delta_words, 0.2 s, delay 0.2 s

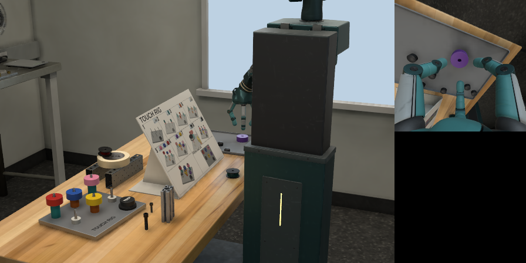R 186 701 2255, 1 100 0, 84 -1 -55, 60, tips 0 -38 152, 33 19 152, -33 19 153. Base. Camera 780, 0 31 95, 100 1 0

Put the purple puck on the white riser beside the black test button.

R left 1 down 21 away 1 tipaway 0 open 1t500500500i500500500m500500500 B500500500
